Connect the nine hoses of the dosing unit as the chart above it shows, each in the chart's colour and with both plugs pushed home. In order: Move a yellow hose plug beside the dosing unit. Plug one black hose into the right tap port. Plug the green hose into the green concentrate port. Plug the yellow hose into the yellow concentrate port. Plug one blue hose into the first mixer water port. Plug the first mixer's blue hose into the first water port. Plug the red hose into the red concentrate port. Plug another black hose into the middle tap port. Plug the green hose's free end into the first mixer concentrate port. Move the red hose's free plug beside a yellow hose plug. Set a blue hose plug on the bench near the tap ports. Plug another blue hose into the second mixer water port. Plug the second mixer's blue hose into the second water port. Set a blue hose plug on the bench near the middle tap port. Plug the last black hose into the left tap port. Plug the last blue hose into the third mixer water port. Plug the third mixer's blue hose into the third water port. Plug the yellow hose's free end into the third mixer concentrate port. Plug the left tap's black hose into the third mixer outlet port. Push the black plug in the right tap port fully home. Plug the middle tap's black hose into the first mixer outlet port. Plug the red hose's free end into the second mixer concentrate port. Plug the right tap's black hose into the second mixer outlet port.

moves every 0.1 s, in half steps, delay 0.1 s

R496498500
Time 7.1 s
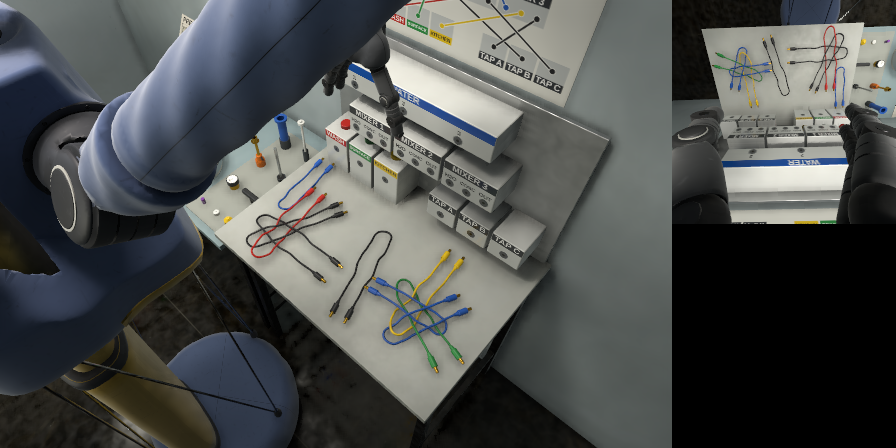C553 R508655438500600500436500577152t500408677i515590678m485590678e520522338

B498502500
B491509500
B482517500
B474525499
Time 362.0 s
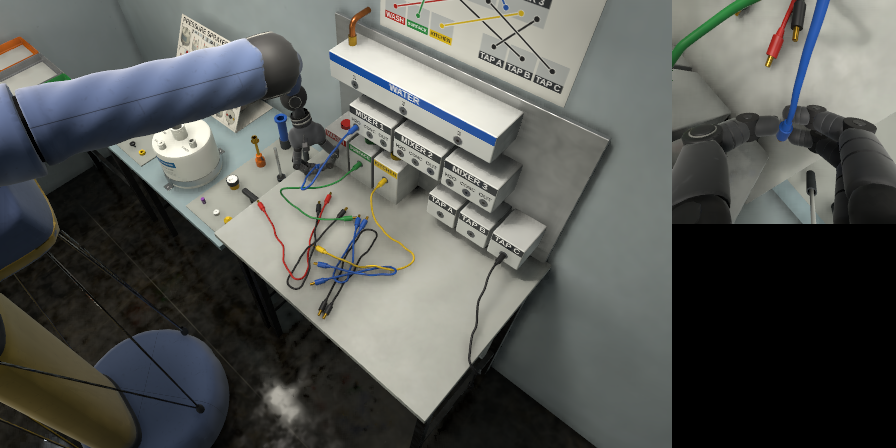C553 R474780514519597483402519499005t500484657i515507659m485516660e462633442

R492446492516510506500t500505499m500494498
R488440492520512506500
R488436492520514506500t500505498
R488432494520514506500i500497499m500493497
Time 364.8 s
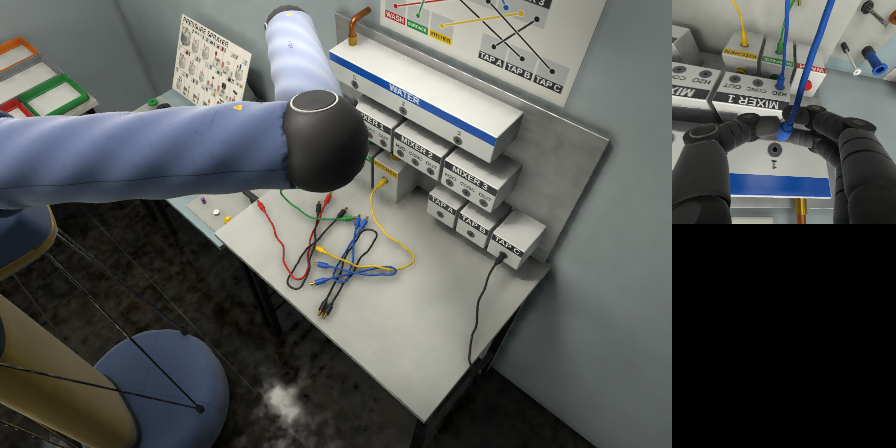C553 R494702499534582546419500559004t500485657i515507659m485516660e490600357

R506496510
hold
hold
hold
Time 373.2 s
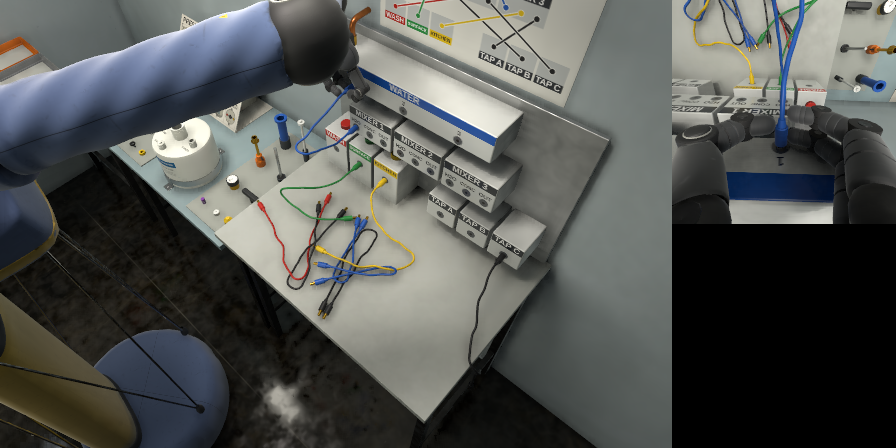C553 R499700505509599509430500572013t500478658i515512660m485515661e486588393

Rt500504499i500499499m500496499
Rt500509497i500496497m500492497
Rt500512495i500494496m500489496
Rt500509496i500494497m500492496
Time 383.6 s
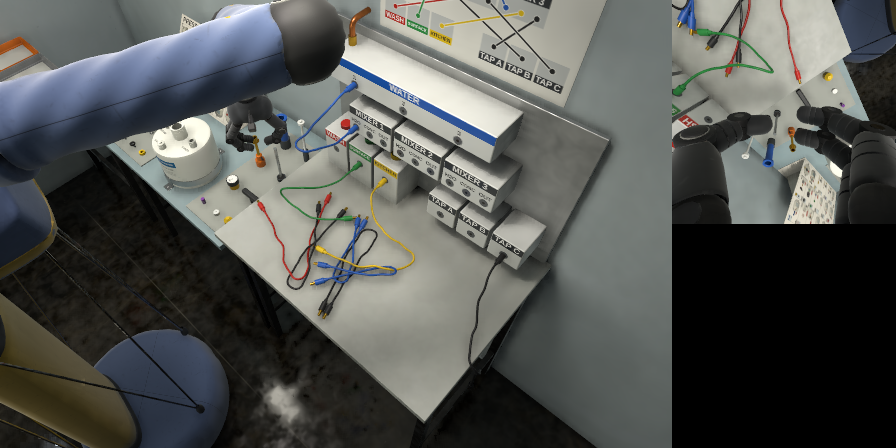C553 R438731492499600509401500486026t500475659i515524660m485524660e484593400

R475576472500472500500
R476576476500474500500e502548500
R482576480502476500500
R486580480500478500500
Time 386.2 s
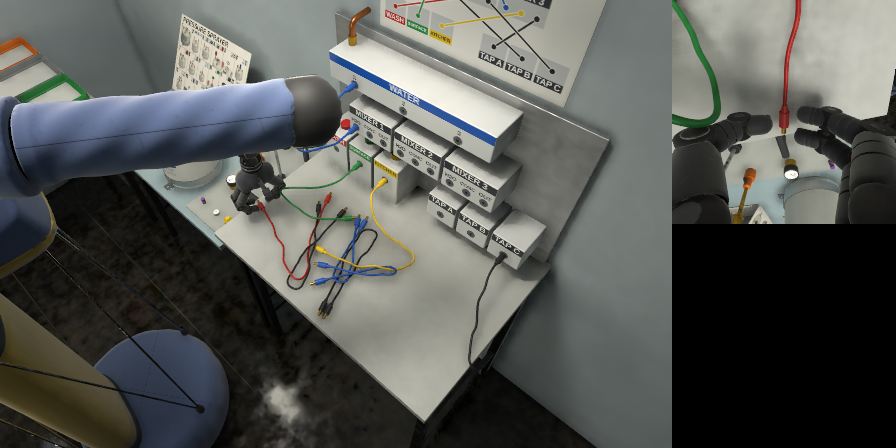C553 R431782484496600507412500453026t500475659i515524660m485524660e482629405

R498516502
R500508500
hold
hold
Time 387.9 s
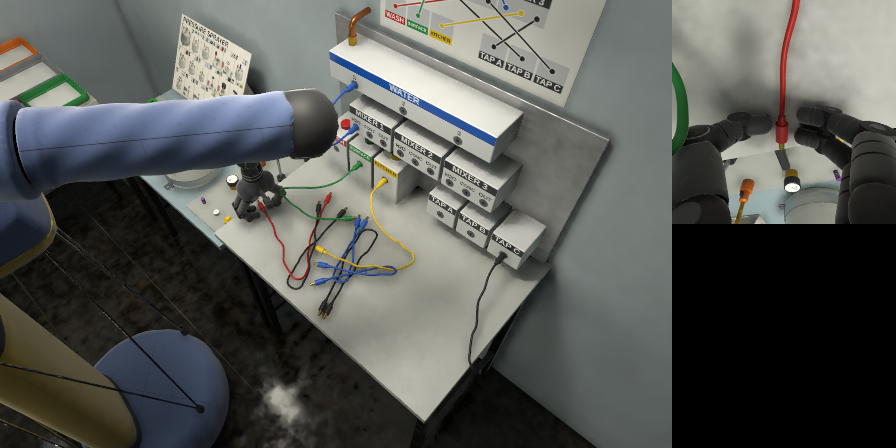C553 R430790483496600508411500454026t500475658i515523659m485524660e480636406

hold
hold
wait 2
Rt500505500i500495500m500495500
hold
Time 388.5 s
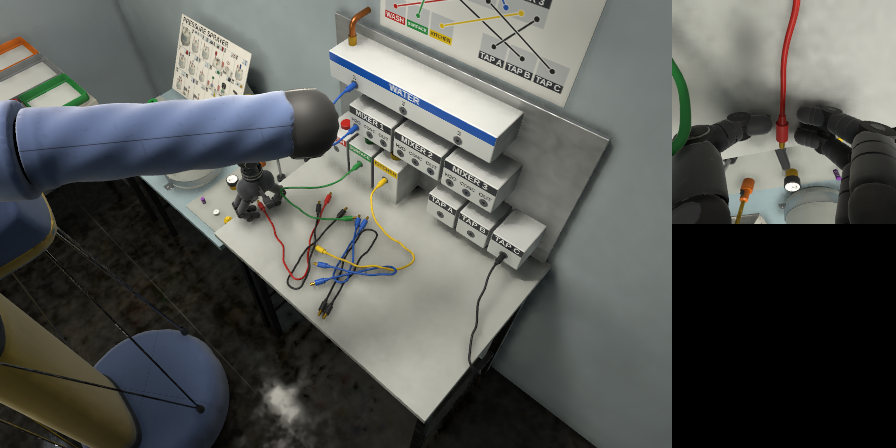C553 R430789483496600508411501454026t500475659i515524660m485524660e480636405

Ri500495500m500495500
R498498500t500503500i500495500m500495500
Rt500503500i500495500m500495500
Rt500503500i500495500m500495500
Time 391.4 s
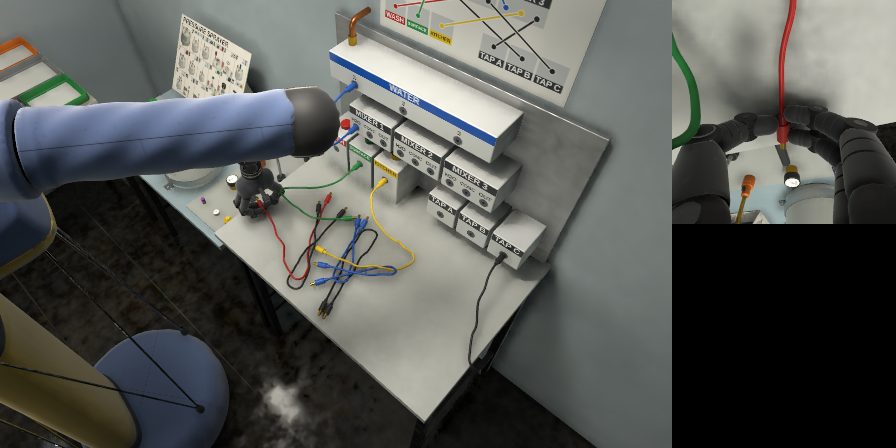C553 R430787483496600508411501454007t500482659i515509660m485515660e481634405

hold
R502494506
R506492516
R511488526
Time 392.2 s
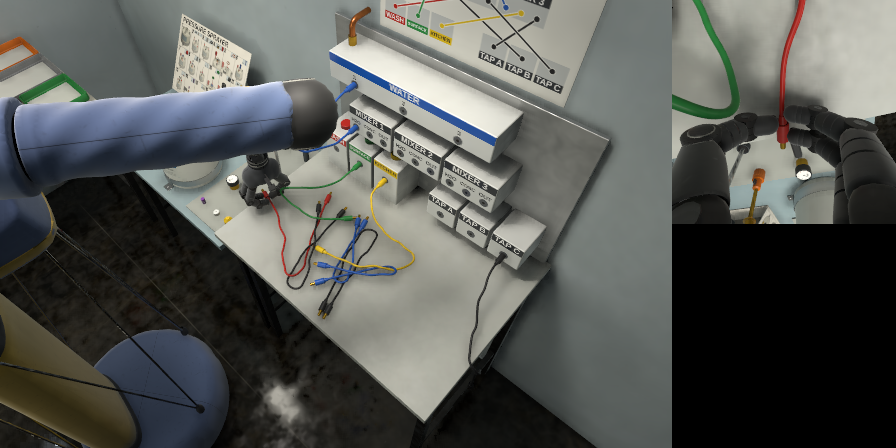C553 R435784491496600508411500455007t500482659i515509660m485515660e480633408

R543492539500508500500
R543494537500510500500
R541492539500508500500
R541492541500508498500e494498524
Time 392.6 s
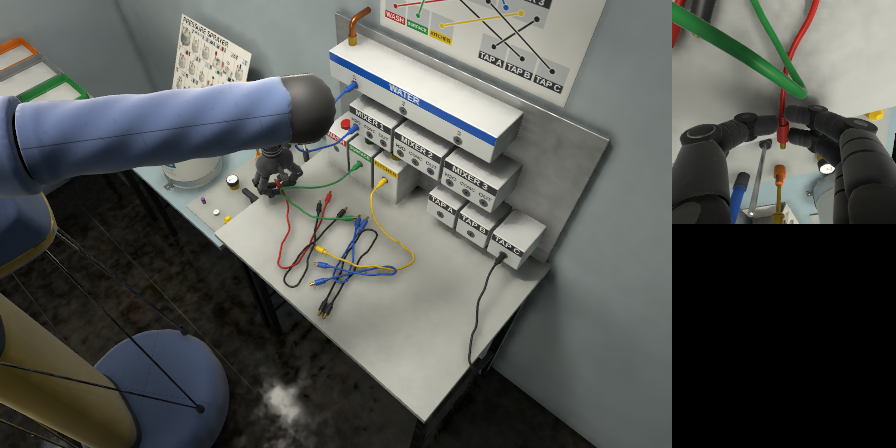C553 R445783500496600508408499460007t500482659i515509660m485515660e479632411

R543494541500510498500
R541494539502514498500
R541488535502520496500
R532490523502524494500
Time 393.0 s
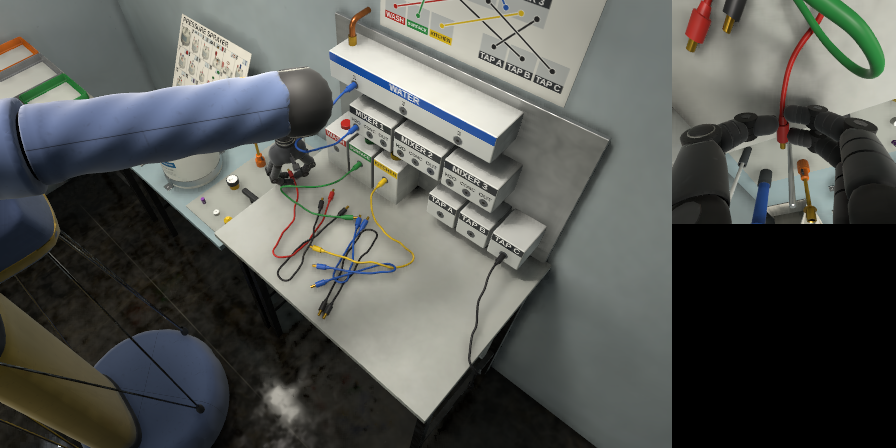C553 R454782509497600509405500468007t500482659i515509660m485515660e478632415

R526488515502528494500t500507497i500494497m500494497
R520488508502532494500t500508496
R516488506502532492500i500493496m500493497e498504504
R512488504502530492500t500509496
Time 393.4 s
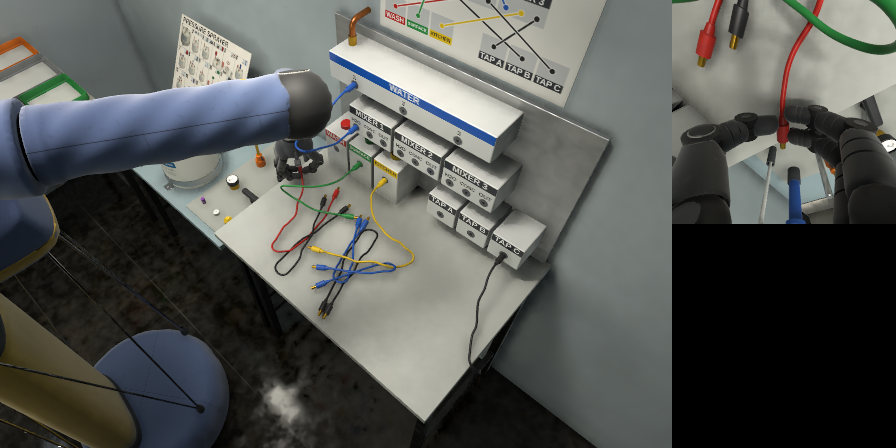C553 R460780512503599510401504490007t500483659i515509660m485515660e477634415

R510486504500530492500i500492496
R510488500500532492500
R512488500500532492500
R512488500498530494500
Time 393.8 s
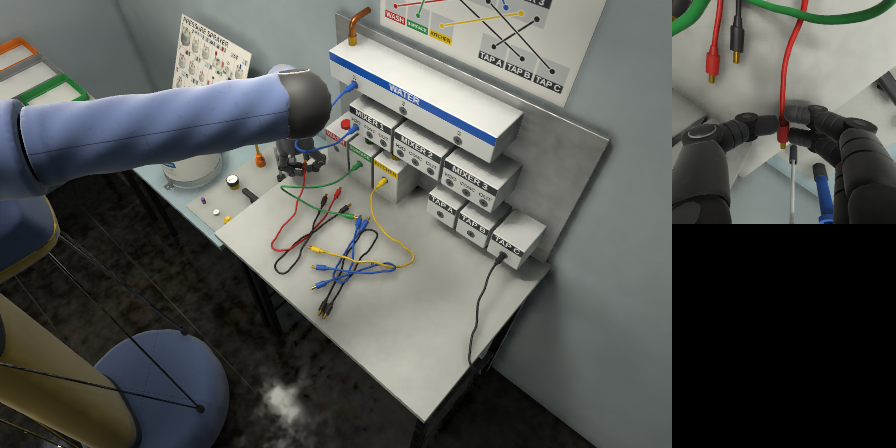C553 R463778512511599509401510513006t500483659i515509661m485515661e477634416

R512486502498530494500
R510488502498530492500
R512488502498532492500e488504522
R512488504498532492500
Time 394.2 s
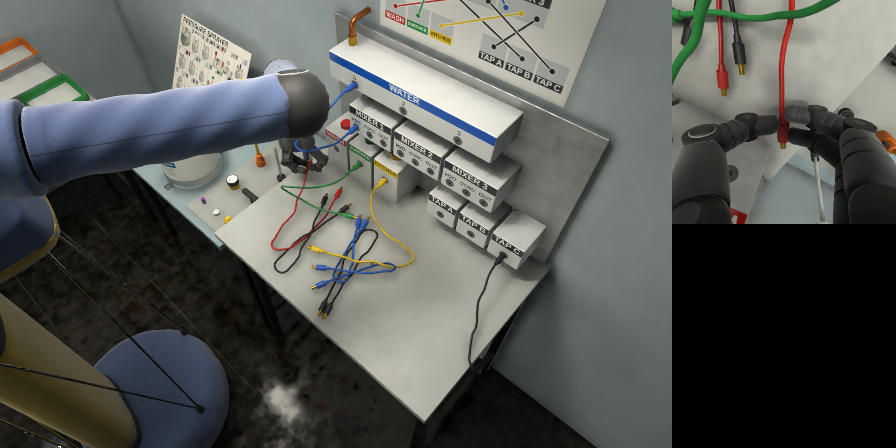C553 R466776512517598505407514534006t500483659i515509661m485515661e476635418

R514488504496532494500
R516488504496530494500
R518484506496530494500
R522486508496532494500t500507496i500493496
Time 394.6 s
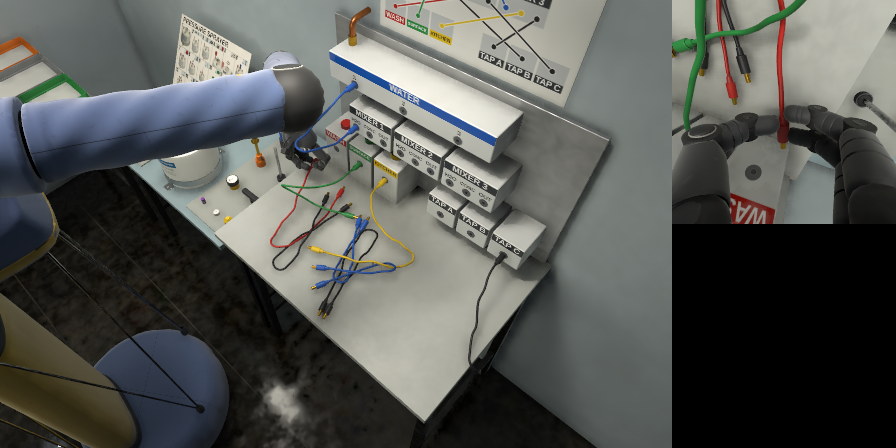C553 R470774513521598498418519554006t500483659i515509661m485515661e474636422

R524486510496530494500i500494497
R522488510496526494500t500506497m500494497
R516490508496522496500
R512492506496518496500
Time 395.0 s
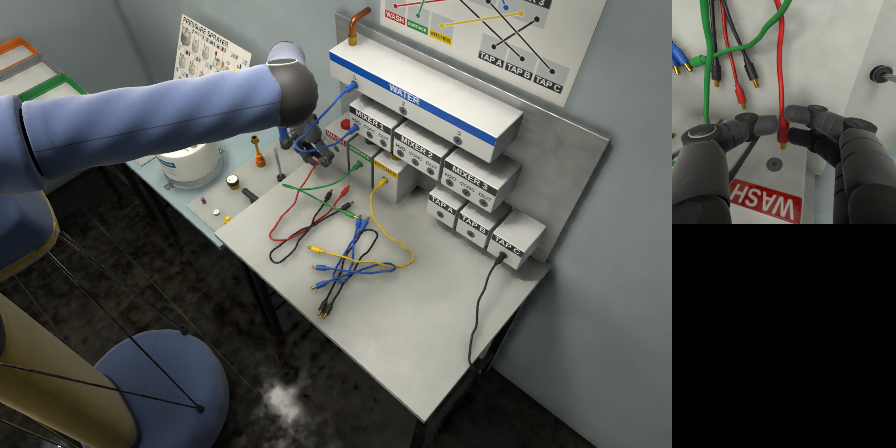C553 R476772515523597491432523570007t500483659i515509661m485515661e471637427

R508492506498512498500
R502494502498506498500
hold
hold
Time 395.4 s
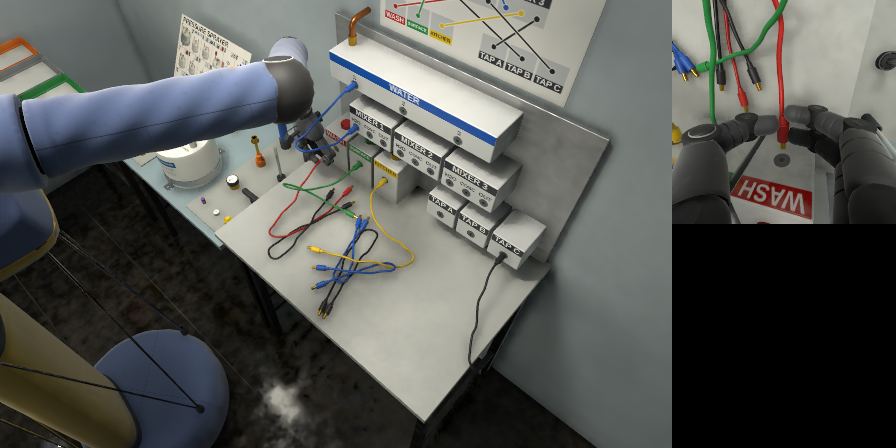C553 R477771515523596488438525574007t500483659i515509661m485515661e469638431

hold
hold
hold
hold
R500496502
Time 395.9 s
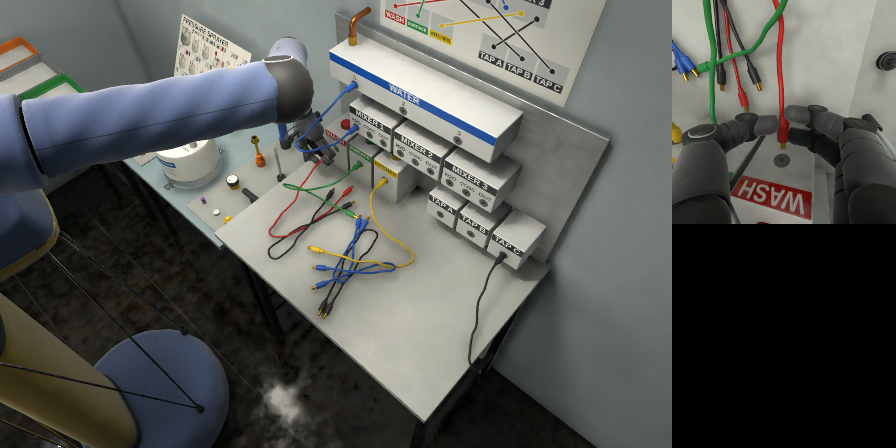C553 R478771515524596488438525574007t500483659i515509661m485515661e469638431

R504496504e496498510
R506494506498498502500
R504494508
R506494508
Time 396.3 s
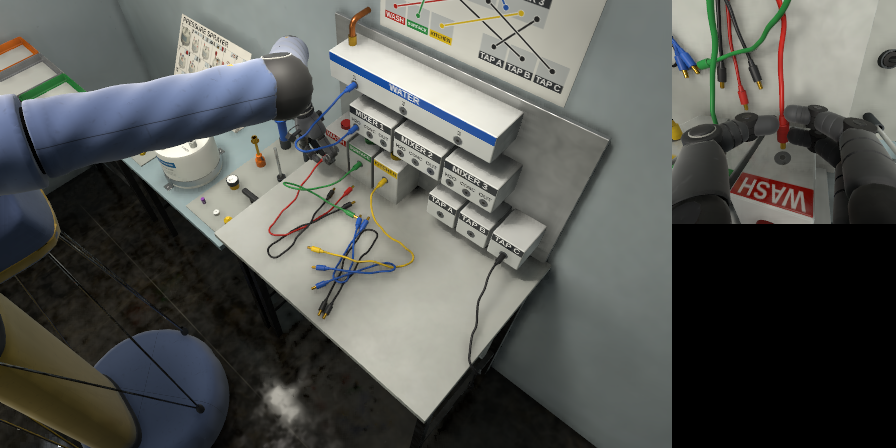C553 R479771516523596487437525574007t500483659i515509661m485515661e469637432

R506494508500498502500
R506494506
R504496504
hold
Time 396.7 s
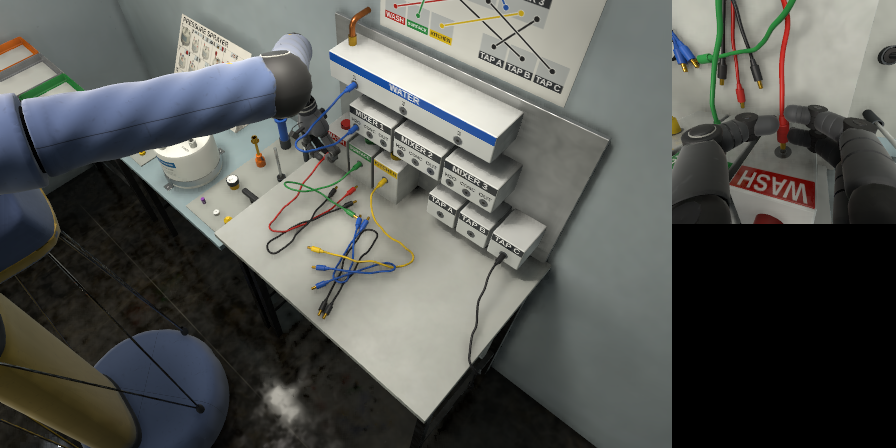C553 R481770518522597487436524573007t500483659i515509661m485515661e468636433

hold
hold
R498496500
hold
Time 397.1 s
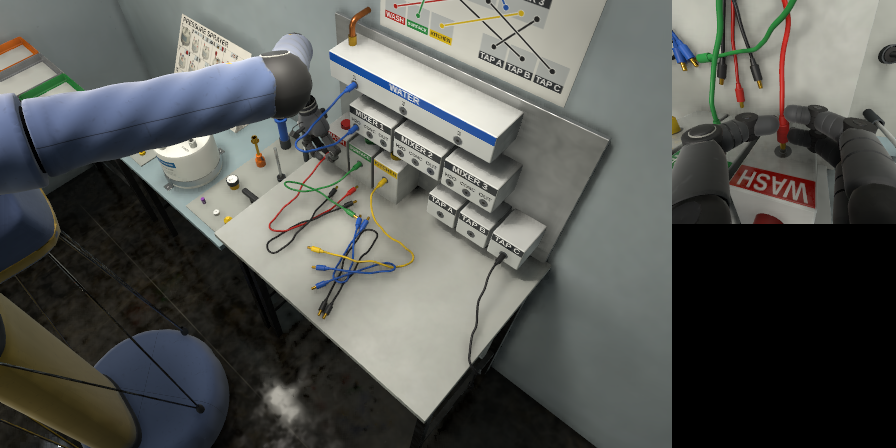C553 R481770518522597487436524573007t500483659i515509661m485515661e468636433

R498496500498500500500
hold
hold
hold
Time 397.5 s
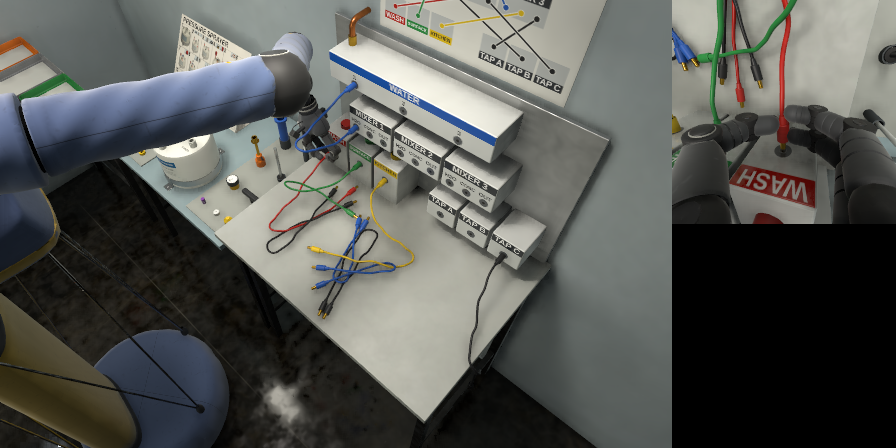C553 R481770518522597487436525573007t500483659i515509661m485515661e468636434

hold
R498498502500500498500
R500498502
R500498504
R502498504500500498500
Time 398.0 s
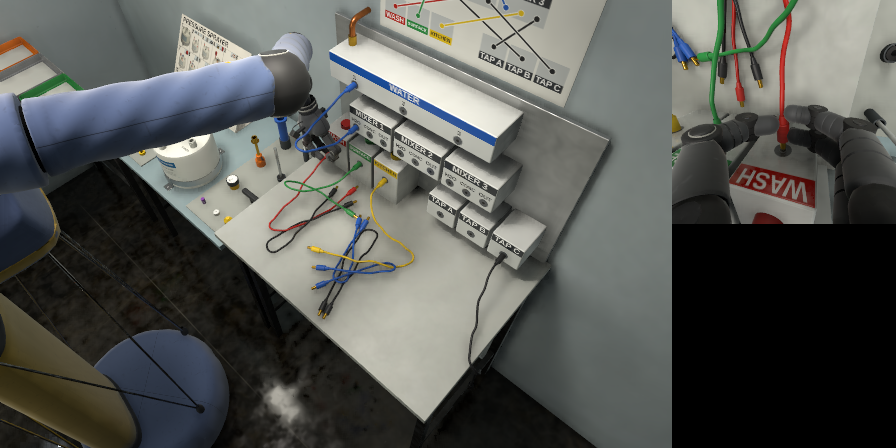C553 R481770518523596487436525573007t500483659i515509661m485515661e467637434

hold
R500498502498500498500
R502498504498500498500
R502498504
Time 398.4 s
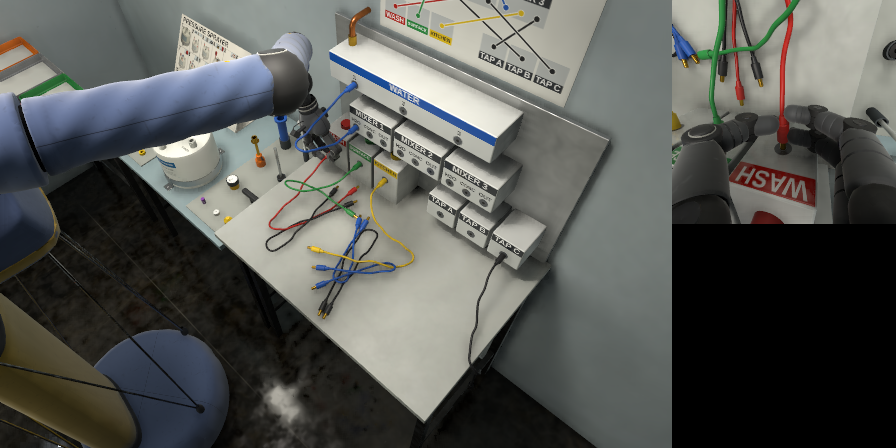C553 R482771519524596486436526573007t500483659i515509661m485515660e467637435

R502496504500500498500
R502496504
R504496506498500498500t500507496i500493496m500493497
R504496506498500498500t500508496i500492496m500492497
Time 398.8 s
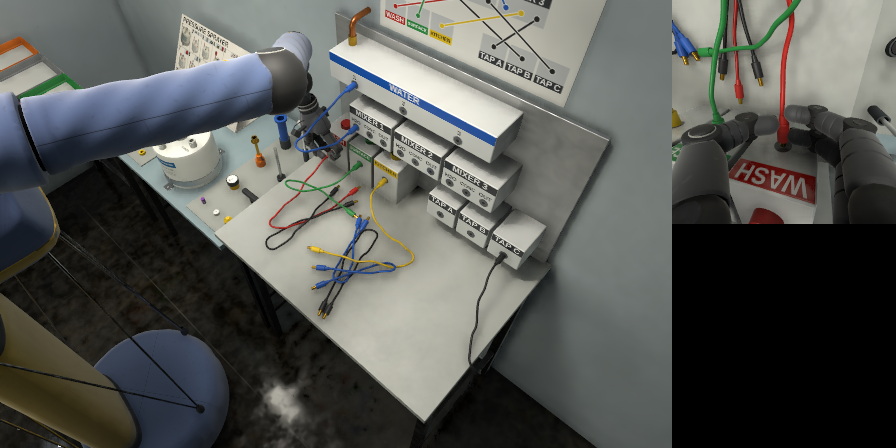C553 R483770520525596486437527573007t500483659i515509661m485515660e466637436

R502496504t500509495i500492495
R502496502500500498500
Rm500492496
hold
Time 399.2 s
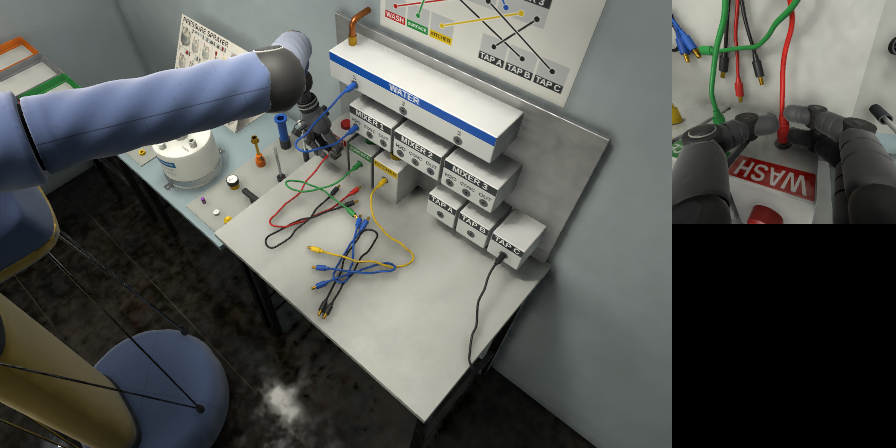C553 R483770520526595485437528572006t500483659i515509661m485515661e465637438

hold
hold
Rt500512494i500489494m500489495
Rt500512493
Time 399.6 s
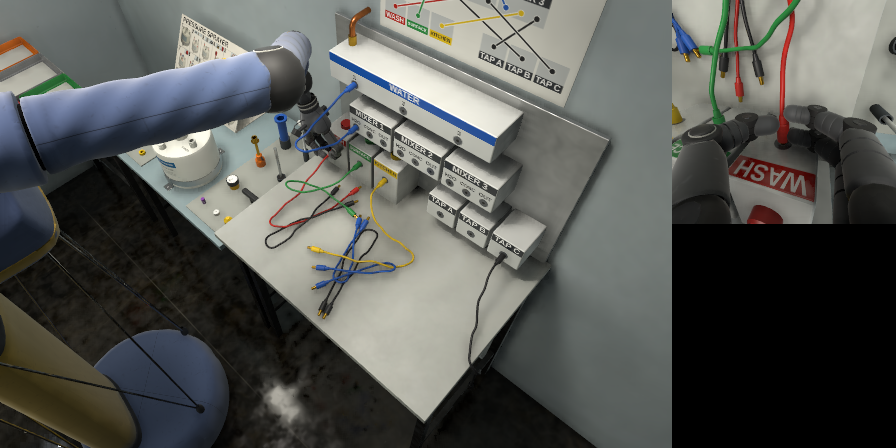C553 R483770520526595485437528572006t500483659i515509661m485515660e465637438

Ri500489493
Rt500512493m500489494
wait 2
R502496504
R504496506
R504496506500498500500
R504496506
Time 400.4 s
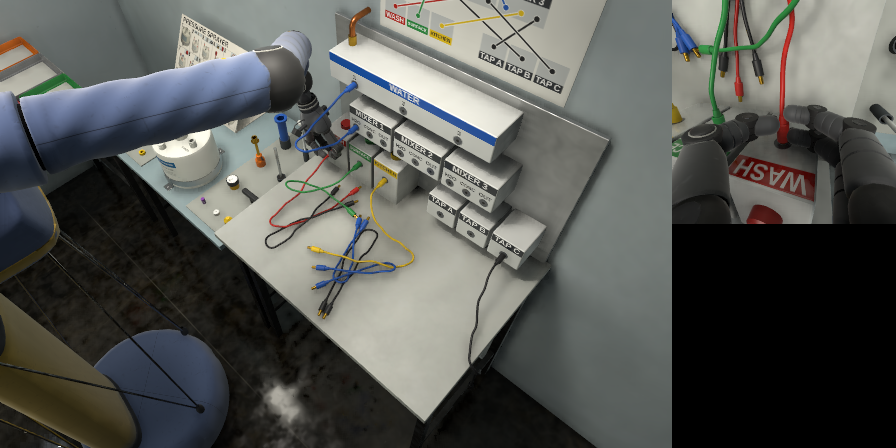C553 R484770520526595485437528572006t500483659i515508661m485515660e465637438

R506494506500498500500
hold
R506494506500498500500t500510495i500491495m500491496
R504496506
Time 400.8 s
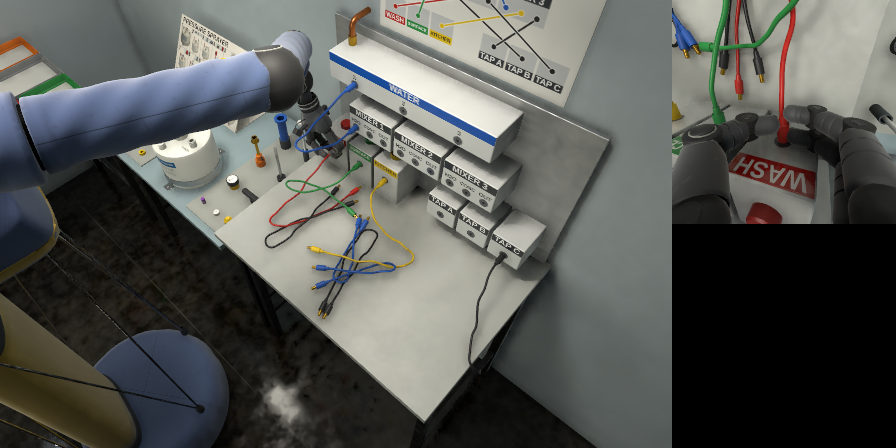C553 R484770521526595486435528571006t500483659i515508661m485515660e465637438

R504494506t500508496i500492496m500492497
R504494508t500506497i500494497m500494498
Rt500504498i500496497m500496498
R504496508
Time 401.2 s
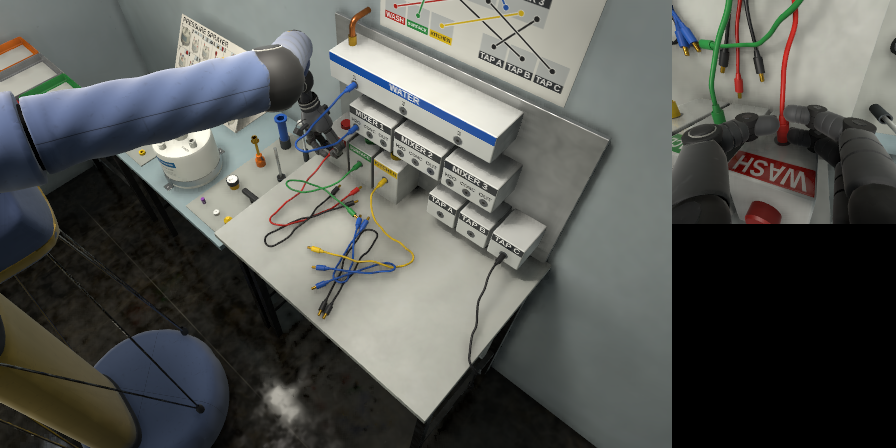C553 R484770521526595486435528570006t500483659i515509661m485515661e465637438

R506496508
hold
hold
hold
R506496508
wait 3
R500496502500500500500
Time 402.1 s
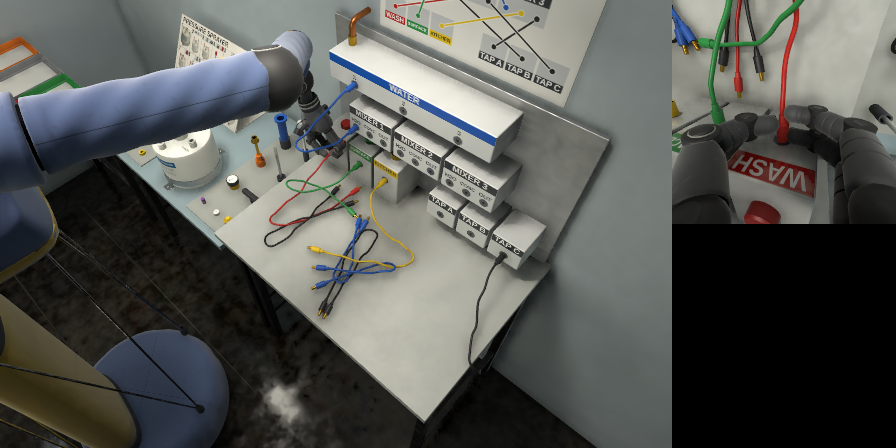C553 R485770521526595486434528570007t500482659i515509661m485514661e465637438

R502494504500502500500
hold
R500494502
hold
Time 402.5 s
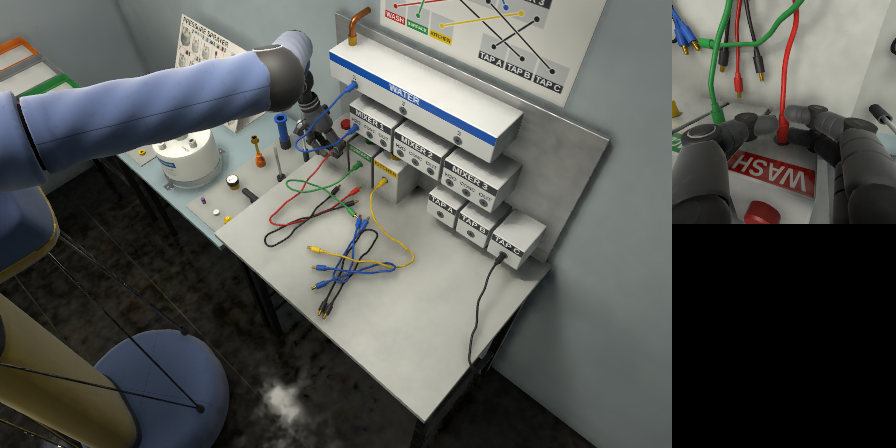C553 R485770521526595486434528570007t500482659i515509661m485514661e465637438

R498494500
R496496498i500495498
R496496498
hold
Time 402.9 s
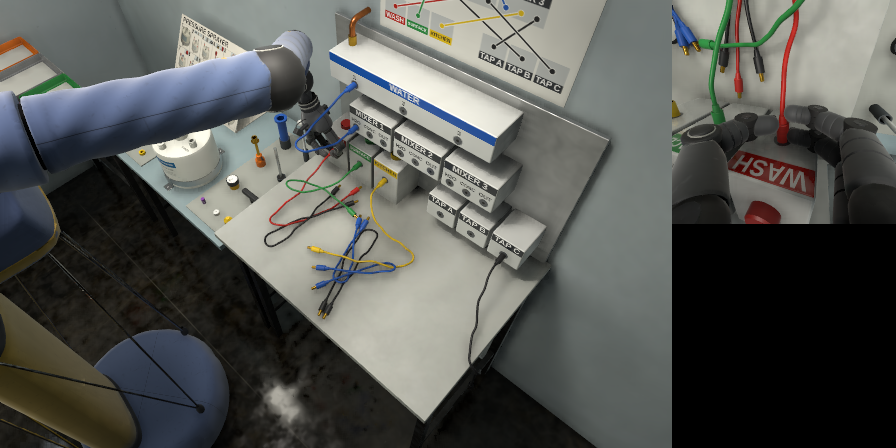C553 R484770521526595486434528570007t500482659i515509661m485515661e465636438

R496496498
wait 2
Rt500506497i500494496m500494497
hold
Rt500507497i500493496
hold
Rt500507496m500493497
Rt500504497i500498497m500497497
Rt500498500i500507499m500503499
Rt500493500i500510499m500507500
Rt500493500i500513500m500507500
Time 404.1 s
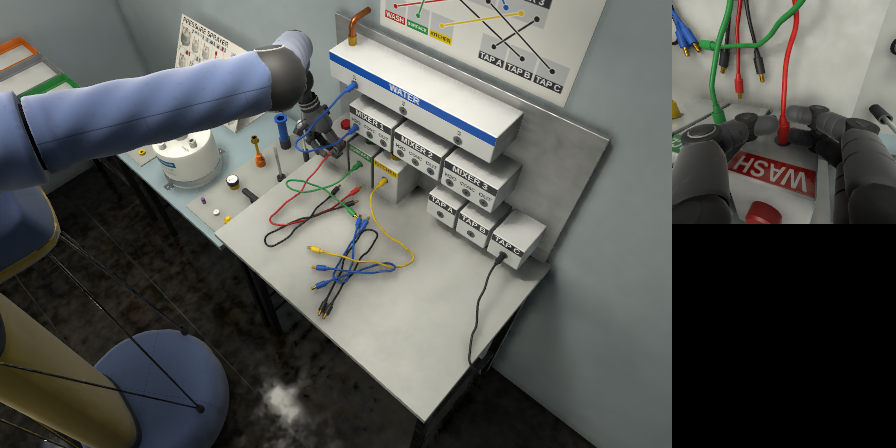C553 R484770521526595486435528570009t500482658i515512660m485516660e465636438

Rt500494500i500509500m500506500
Rt500498500m500503500
Rm500501500
hold
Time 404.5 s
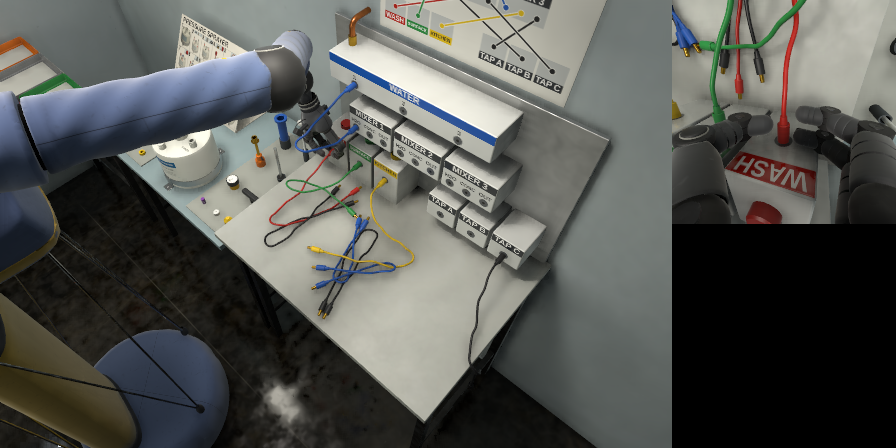C553 R484770521526595486435528570024t500476659i515523660m485523660e465636438

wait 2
R492488498
R486478496
R480466494e506470500
R472460489502498502500e514454492
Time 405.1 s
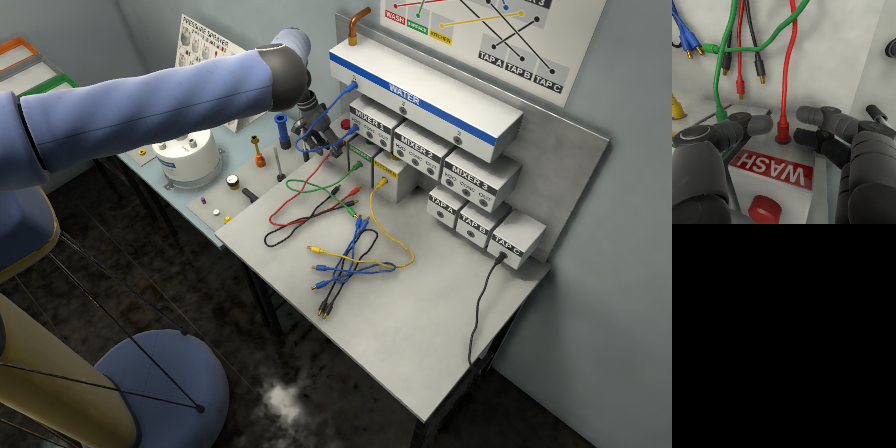C553 R483767520526596486435528570024t500476659i515523660m485523660e466635437

R458456479508496508500
R449456467512494514500e543468433
R445464457512496514500
R443470455510500514500
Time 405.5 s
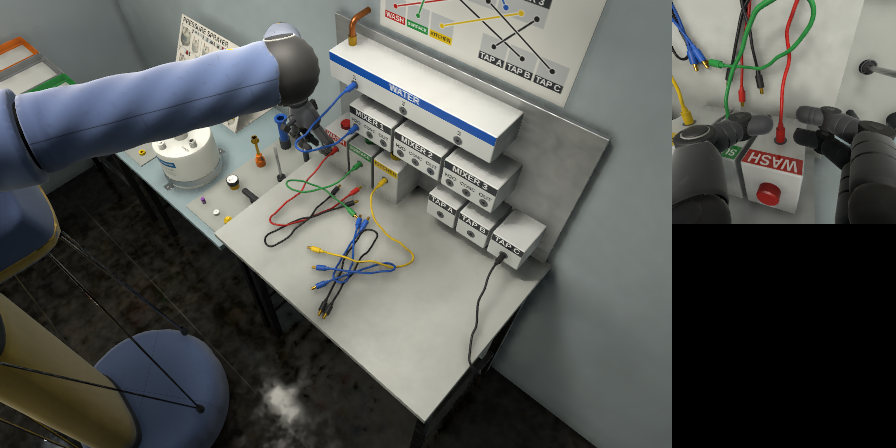C553 R474759515521597493431520570024t500476659i515523660m485523660e473626429

R439482455506502512500
R439486457504504508500
R437490453504506506500e517504456
R441490451504508506500
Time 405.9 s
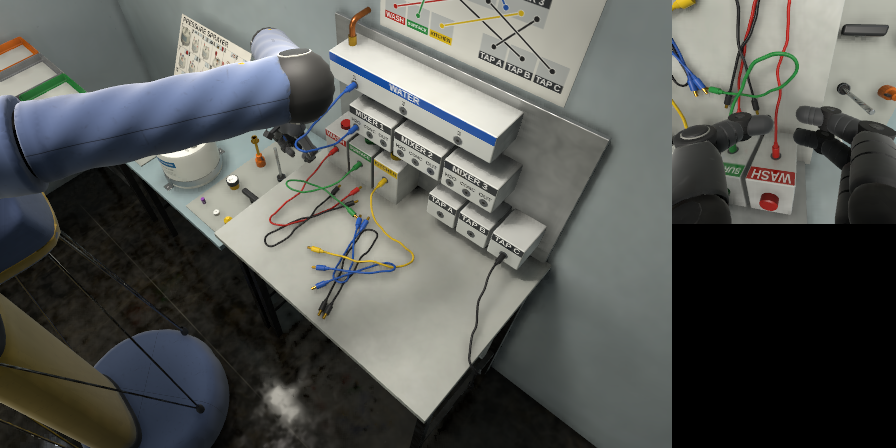C553 R462755506515599499431512572024t500476659i515523660m485523660e479624416

R443488447504508506500
R447488443504510506500
R461488437504512506500e519502440
R477486430504516506500
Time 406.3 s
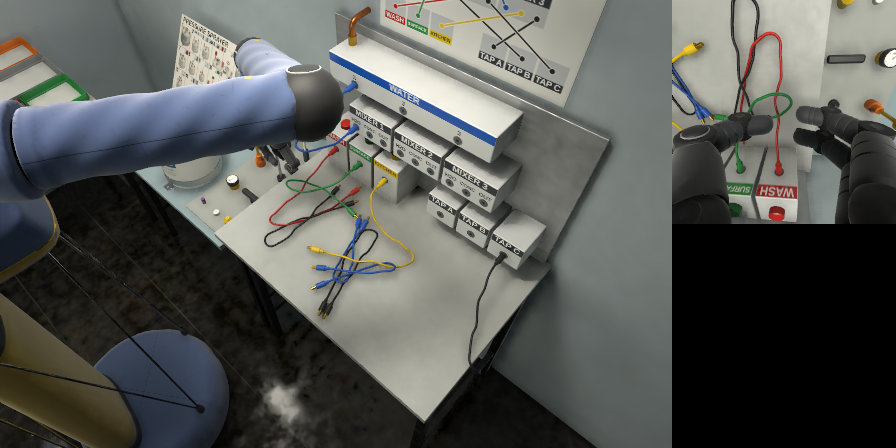C553 R450753494512599502436506577024t500476659i515523660m485523660e483625405

R493484428502518504500
R505484428502518504500
R513486428502520502500
R515486428502520502500e512492420
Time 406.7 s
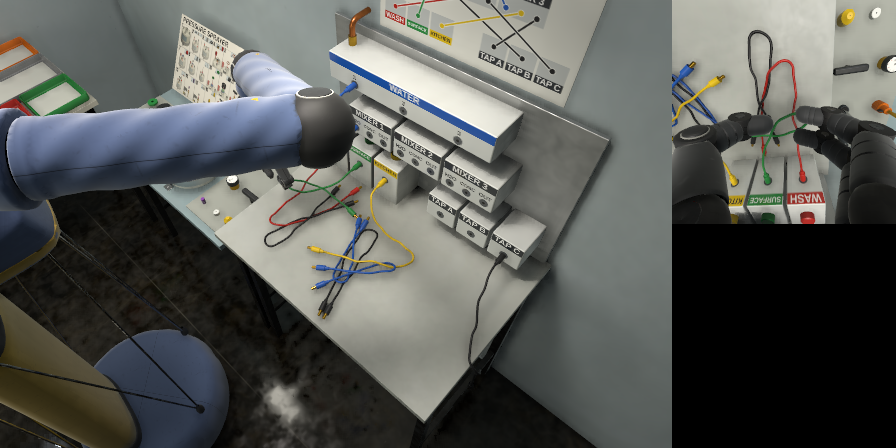C553 R450750478509600503447502584024t500476659i515523660m485523660e487624390

R519488428502520502500
R525488432502520502500
R533492435500520502500
R545492443500520500500
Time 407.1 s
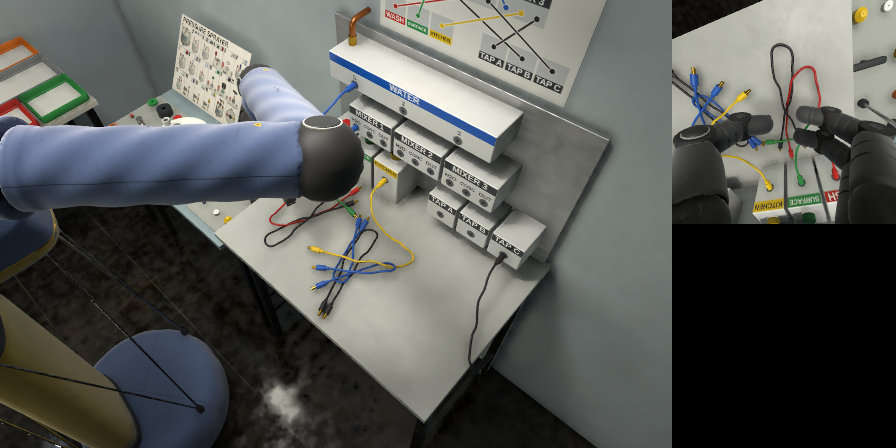C553 R455748463509600504460500592024t500476659i515523660m485523660e489623372

R555494453500520500500e501490436
R559496459500520500500
R551496467500516500500
R541498471500514500500
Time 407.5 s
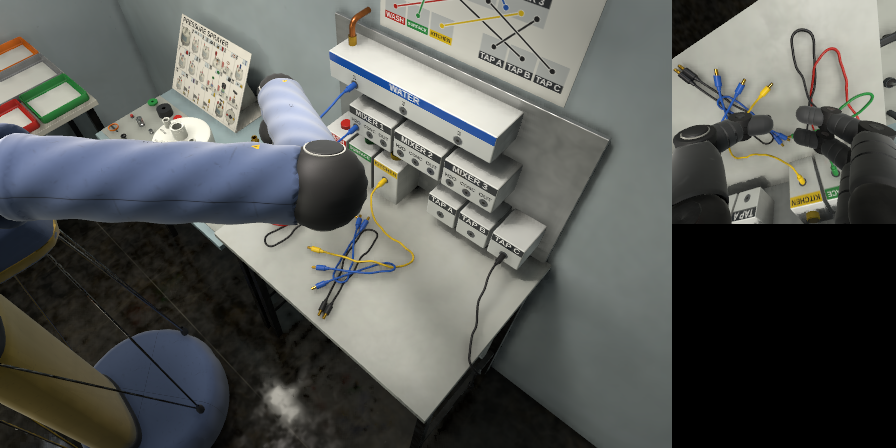C553 R467748453509600503474500596024t500476659i515523660m485523660e490621358

R532496479500510500500
R522496486500506498500
R510498492
hold
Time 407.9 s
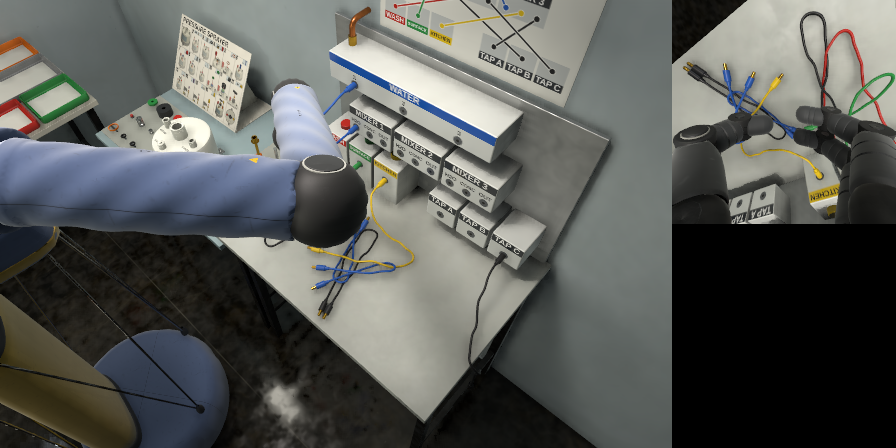C553 R474748449509600502480500598024t500476659i515523660m485523660e489621351

hold
hold
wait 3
R502498500500506500500
R510502500500510500500
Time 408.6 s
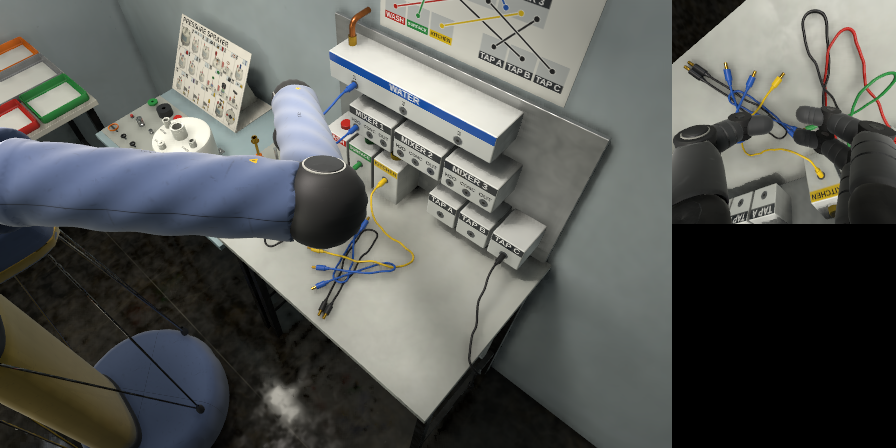C553 R474748449509600502480500598024t500476659i515523660m485523660e489621351

R518506500500514500500
R524510498500518500500e500502502
R530514497500524500500
R536518497500528500500
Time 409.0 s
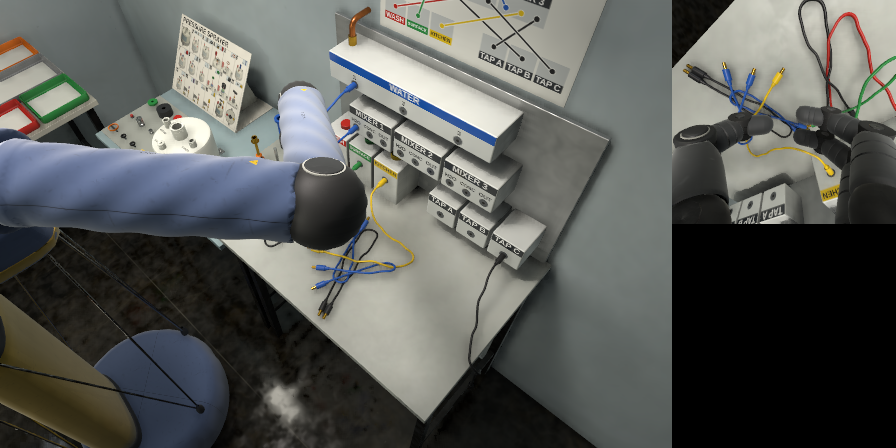C553 R478750449509600501490500599024t500476659i515523660m485523660e489621351

R538520497500530500500
R540522497500530500500
R540520495500530500500
R538520495500530500500
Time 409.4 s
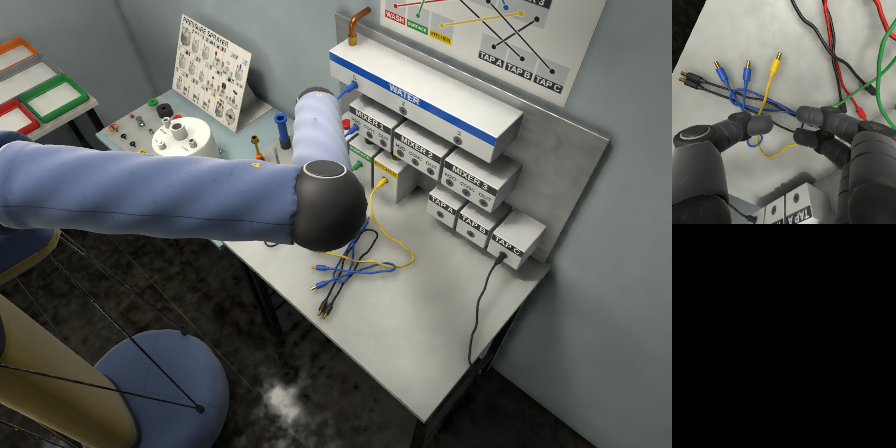C553 R487755448509600499511500599024t500476659i515523660m485523660e489624352

R538520497500530498500
R540520499500530498500
R536522501500530498500
R534524505500530500500e498516522
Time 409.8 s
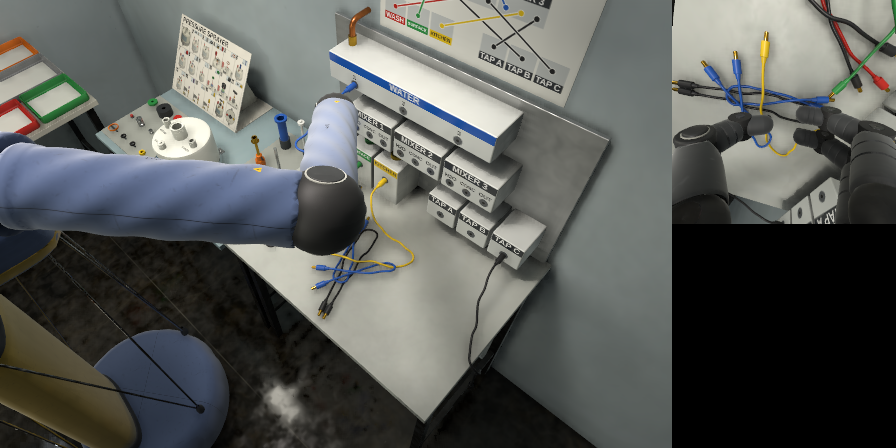C553 R496760448508600497533500594024t500476659i515523660m485523660e489628353

R532528513500530500500
R528530519500530498500
R525536528500530498500
R525538536500530498500
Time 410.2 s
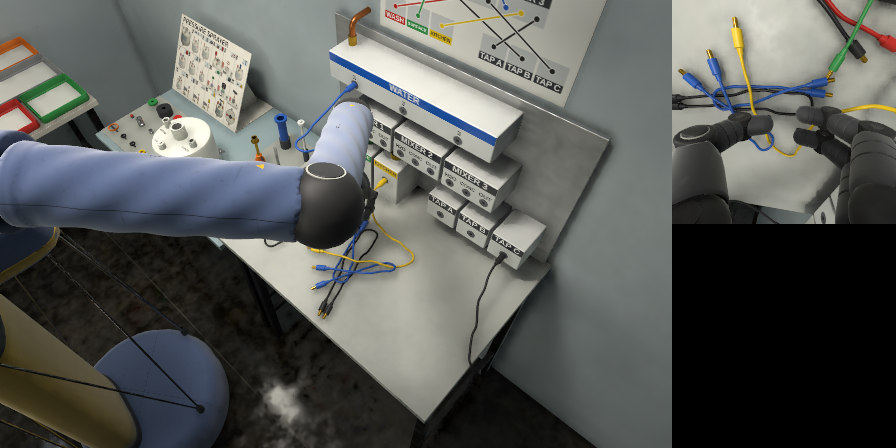C553 R503766450506600495554501584024t500476659i515523660m485523660e488632358

R519540546500530498500
R511540552502528498500
R495532560502522498500
R479524562500516498500e489526568
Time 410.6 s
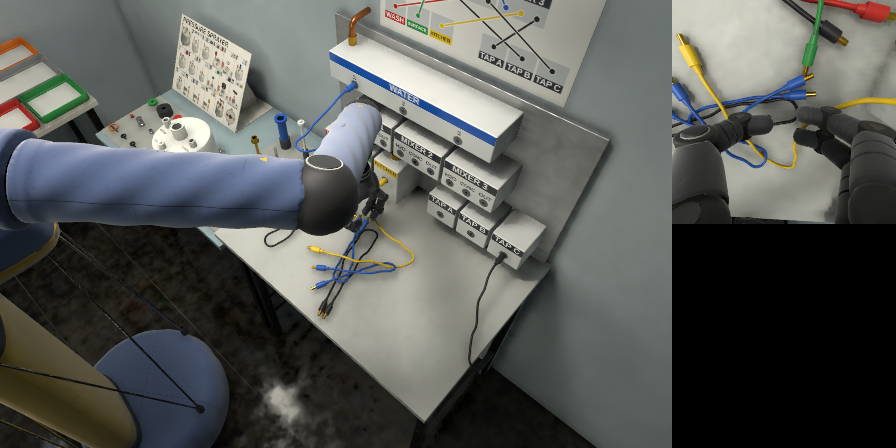C553 R508775459505600493571501571024t500476659i515523660m485523660e487639370

R471512561500510498500
R471502549
R475498537i500502501
R477498532i500503502
